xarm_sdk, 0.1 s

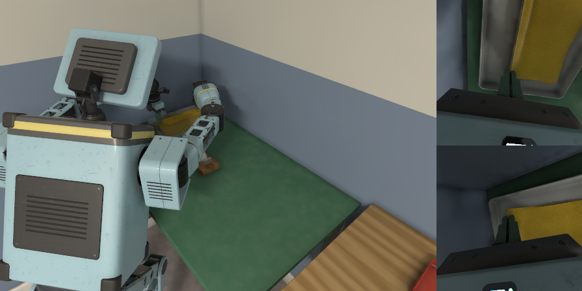R 812 -197 42, 57 13 -81, -54 -68 -49, 2. L 627 -14 38, 4 -10 -99, -70 -71 4, 2. Base. Camera -507 -464 749, 80 10 -59, 14 -99 2
right.set_servo_cartesian([811.9, -197.1, 41.9, -148.7, -18.8, -49.7])
right.set_gripper_position(18)
left.set_servo_cartesian([627.3, -14.2, 38.3, 177.6, -5.5, -44.5])
left.set_gripper_position(18)
base.move(0.0, 0.0, 0.0)

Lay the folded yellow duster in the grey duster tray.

right.set_servo_cartesian([817.8, -189.4, 26.8, -147.4, -19.5, -50.3])
right.set_gripper_position(0)
left.set_servo_cartesian([633.5, -7.5, 24.3, 178.0, -5.4, -44.4])
left.set_gripper_position(0)
base.move(-0.1, 0.0, 0.0)
